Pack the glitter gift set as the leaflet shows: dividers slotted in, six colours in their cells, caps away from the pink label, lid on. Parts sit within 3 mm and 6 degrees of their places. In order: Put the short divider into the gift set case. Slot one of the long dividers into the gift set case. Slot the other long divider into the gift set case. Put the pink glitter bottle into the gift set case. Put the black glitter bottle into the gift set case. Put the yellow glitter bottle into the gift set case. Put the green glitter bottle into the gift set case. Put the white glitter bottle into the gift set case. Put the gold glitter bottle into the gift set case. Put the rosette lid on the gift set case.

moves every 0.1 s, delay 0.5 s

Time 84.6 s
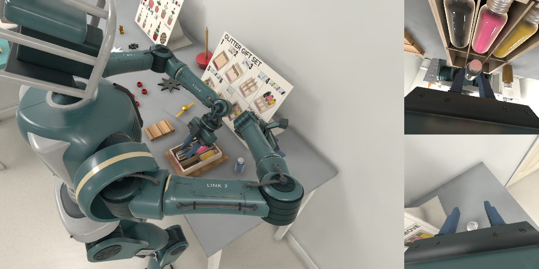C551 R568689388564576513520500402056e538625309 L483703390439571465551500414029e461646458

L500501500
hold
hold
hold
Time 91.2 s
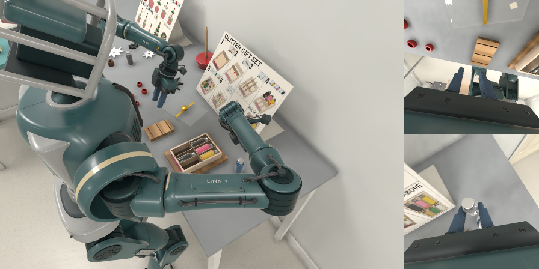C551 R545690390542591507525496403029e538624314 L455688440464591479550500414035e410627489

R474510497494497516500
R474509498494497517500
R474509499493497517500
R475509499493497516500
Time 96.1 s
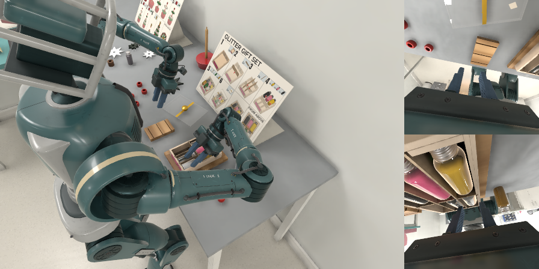C551 R488704384434565462551502414035e532648332 L455688439465591479549499413039e410627489

R526485459507499489500 L511505476497513488500e512502498
R523486460506500489500 L511504476497513488500e514501497
R521489463505500490500 L512502475497513488500
R516491473504500492500 L512502476497513488500
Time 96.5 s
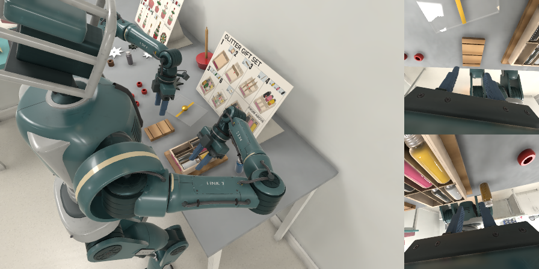C551 R494697375441574467551501414035e536641319 L459689431474595481535490407056e413629488

R511493483502500495500 L511502476496513488500
R506496492 L510503476496513488500
R502499498 L510503476497513488500
L511503476497513489500
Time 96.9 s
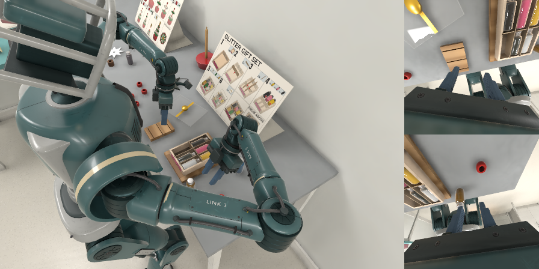C551 R505690357456586475551502414035e536631295 L463691420488597480512481402056e419630487

L511503475497513489500
L511502475497513488500
L511502475497513488500
L511503476497512488500
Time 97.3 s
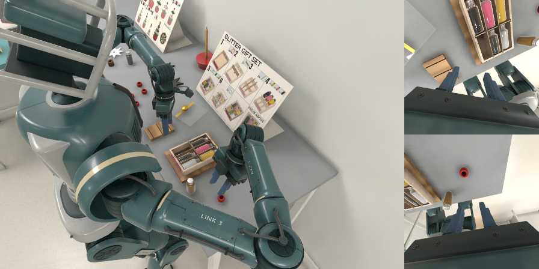C551 R511687348463590479551501414035e533628284 L468692409501597476488476404056e425633485

L511503476497512488500
L510502475497513488500
L509502475496513488500
L509502476496513488500
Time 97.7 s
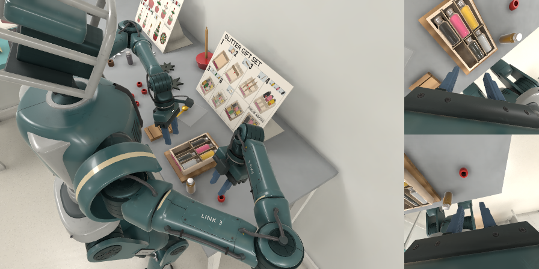C551 R511687348463590479551501414035e533629284 L473693398513595470464477410056e432637482

L510502476497513488500
L510502475497513489500
L509502476497513489500e512505490
L509501477497512489500
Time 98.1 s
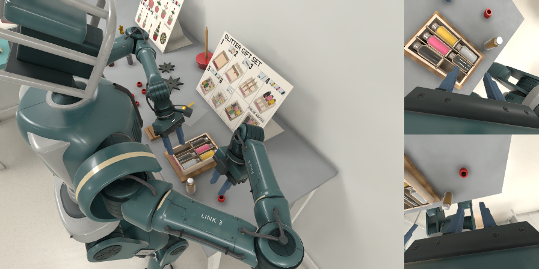C551 R511687348463590479551501414035e533629284 L478694387523590463443481420056e438641479

L508500479497511490500
L506500485498508493500
L504500490499505495500
hold
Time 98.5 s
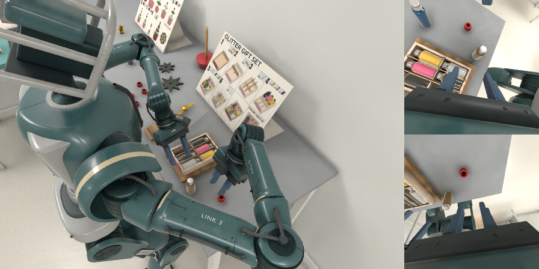C551 R511687348463590479551501414035e533629284 L482695376530583453426489434056e443646474

hold
hold
L501507498
L502515496
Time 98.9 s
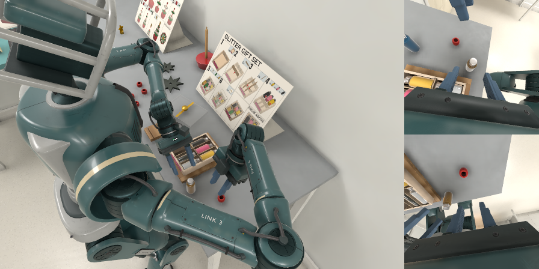C551 R511687348463590479551501414035e533628284 L486696367533576444415498447056e447647471

L503521494
L505523493
L505521492
L505518492
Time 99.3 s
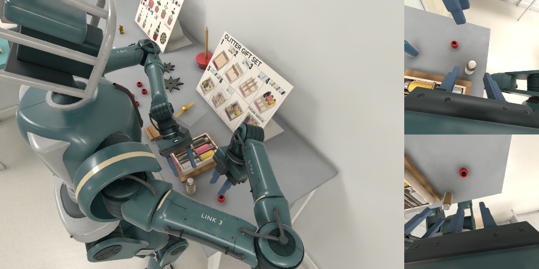C551 R511687348463590479551501414035e533628284 L486696366534575444414500449056e448648470

L504513493
L502508495
L501504497
L500502499
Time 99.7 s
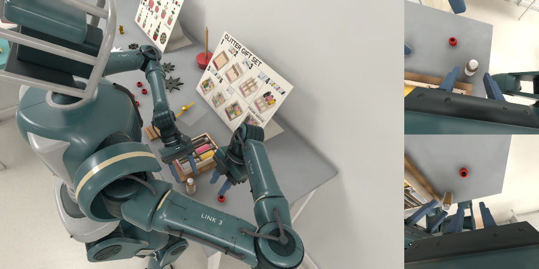C551 R511687348463590479551501414035e533628284 L488704363533575443414500449056e448654467

L500501500
hold
hold
L500500499
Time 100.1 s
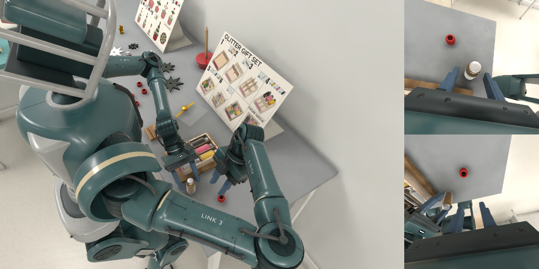C551 R511687348463590479551501414035e533628284 L489710360534575444414500449056e449658464

L500500498500500499468
hold
hold
hold
hold
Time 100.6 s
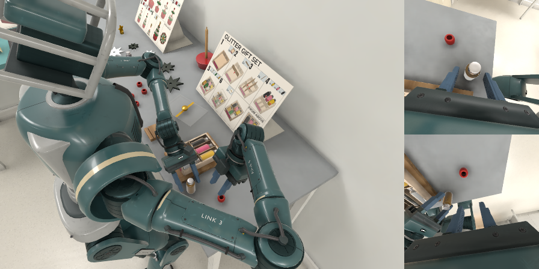C551 R511687348463590479551501414035e533628284 L489711360534575444414500449056e449658463

hold
hold
hold
L500495501500499501500
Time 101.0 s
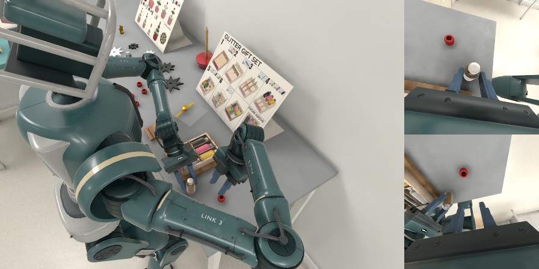C551 R511687348463590479551501414035e533628284 L489711359534575444414501449031e449659463

L500490503500498503500
L500486505501496506500
L501484508502494508500
L501484510503491511500
L500485510503490513500
L500486510504490514500
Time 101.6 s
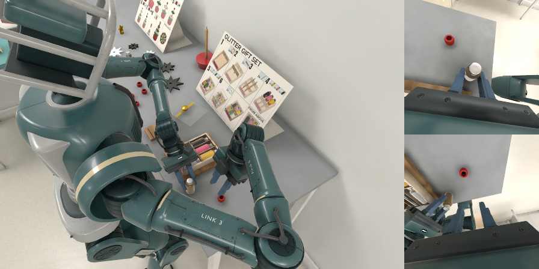C551 R511687348463590479551501414035e533628284 L489710359534575444414500448029e449658463

L500487510504489515500
L500489509504489515500
L499492509503489514500
L498495508503490514500
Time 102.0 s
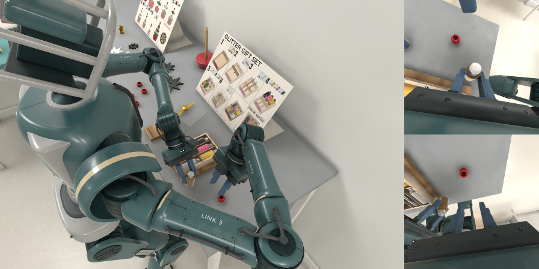C551 R511687348463590479551501414035e533628284 L490703363530581449420491440029e452652464

L498497507504490515500
L498498507504490515500
L498498506504490514500
L498497506504490514500
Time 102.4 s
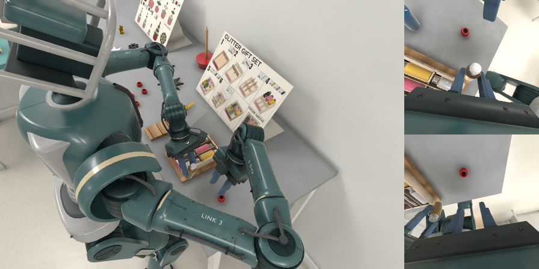C551 R511687348463590479551501414035e533628284 L489698367518589458435479427029e456646463

L497496507503489515500
L497496507503489515500
L497496506504490515500
L497496505504490514500
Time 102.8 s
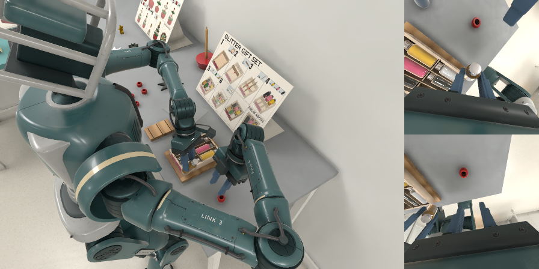C551 R511687348463590479551501414035e533628284 L488696371504593465453470417029e459643461

L497496506503490514500
L498496506503490515500
L498496505504490515500
L496497506504490514500
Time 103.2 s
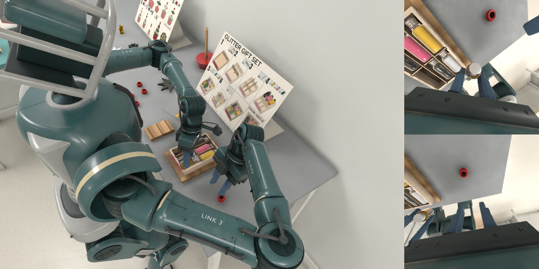C551 R511687348463590479551501414035e533628284 L487695374488594469475467409029e461642459

L496498510503490514500
L495501514503489515500
L494503517504489515500
L494505520504490515500
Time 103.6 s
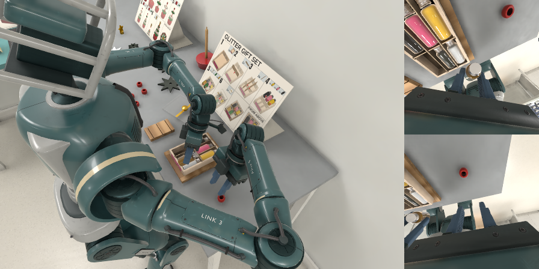C551 R511687348463590479551501414035e533628284 L486693376471591471497469405029e463641457

L494505522504490514500
L494506522504490514500
L494506521503490514500
L494507518503491513500
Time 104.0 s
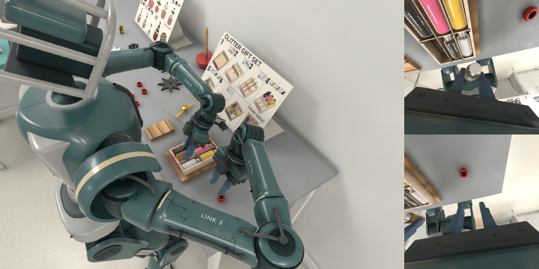C551 R511687348463590479551501414035e533628284 L484692381456585470519476405029e462642458

L495508515503492511500
L497510511502495507500
L498510506501497504500
L499509502
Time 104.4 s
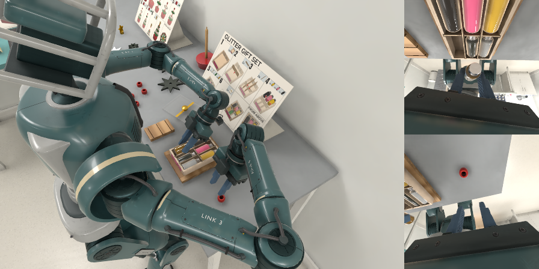C551 R511687348463590479551501414035e533628284 L481694390443575467538488408029e459644461

L500507500
L500504500
L500502500
hold
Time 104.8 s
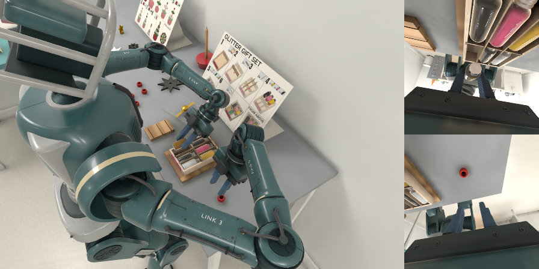C551 R511687348463590479551501414035e533628284 L479698397436566462550499413029e456647463

hold
hold
L500501500
L500504500
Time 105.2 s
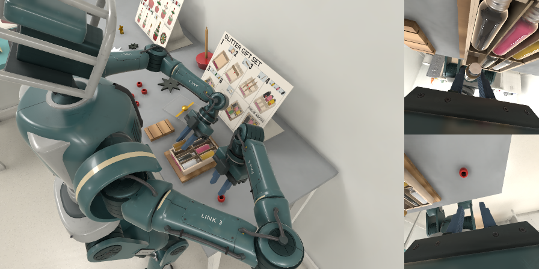C551 R511687348463590479551501414035e533628284 L479701397435566461551500414029e455649463

L500506500
L500505500501500500500
L500505500
L499505500
L499505500
